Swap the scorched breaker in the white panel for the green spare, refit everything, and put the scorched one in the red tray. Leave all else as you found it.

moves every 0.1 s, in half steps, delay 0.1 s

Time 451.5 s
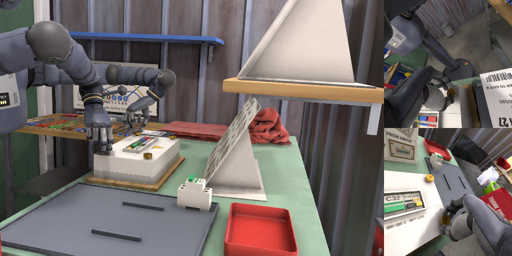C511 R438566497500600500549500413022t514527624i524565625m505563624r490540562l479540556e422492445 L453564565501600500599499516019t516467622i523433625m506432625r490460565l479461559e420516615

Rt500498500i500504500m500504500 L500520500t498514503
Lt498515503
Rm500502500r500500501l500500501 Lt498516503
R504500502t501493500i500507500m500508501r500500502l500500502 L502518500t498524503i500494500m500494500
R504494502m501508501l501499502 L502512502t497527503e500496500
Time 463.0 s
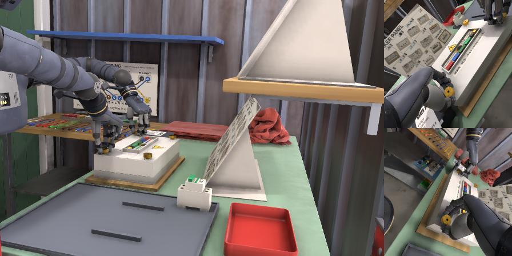C511 R438566498500600500518500598018t516530624i523563625m505564625r490543556l478542551e407499403 L453566564500600500413500549018t516470624i524438625m506436625r490458556l478458551e385509642

R500500502500414500500e529606516 L500500504500416502500
R502500502500404500500 L500502504502404500500
R500500502498394500500 L500502504502394500500
R500502502498390500500e549518579 L500500504500388500500
R500502502498388500500 L500500504500388502500
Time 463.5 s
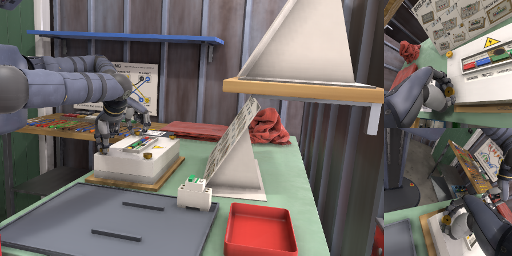C511 R439566497500600500435500576018t516530624i523563625m505564625r490543556l478542551e416516414 L454566564500600499407500464018t517470624i524438625m506437625r490458556l478458551e402506632

R500500502498388500500e544494598 L498500504502388502500t499487497r500499500e587486421
R498500504498388500500t498514496e538486598 L498502504502390502500e575462413
R498500504496388500500 L496502502502390502500e559436412
R498500504496398498500t498511497i500496499m500496498e521470583 L496500502502400502500t499489497i499505498m500504498e541428417
R498500502496448498500t499504499i500499500m500499500 L496500502502450500500t500496499i500502500m500501500
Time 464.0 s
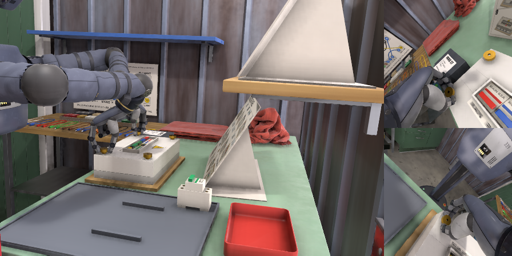C511 R439566497500600501401500488018t516530624i523563625m506564625r490543556l478542551e425512437 L454566565500600500479500402018t517471624i524438625m506437624r490457556l478458551e420495611

R496500502498508500500t500499500i500501500m500501500e500484498 L496500502500508500500t501501500i500499500m500499500e496480496
R496500502498560500500t500498500i500502500m500502500e492498460 L496500504500560500500t501502500i500497500m500498500e476488529
R498500500498592498500t500498500i500504500m500504500 L498500502500592500500t500503500i500496500m500496500
R500500498498604500500t500497500i499504500m500505500e473500415 L498500500500608500500t499503500i500495500m500495500
R500500498500608500500t500495500i500505500m500505500r500498504l500498504 L498500498498610500500t497504499i500494500m500495500r500502503l501502502e431512580
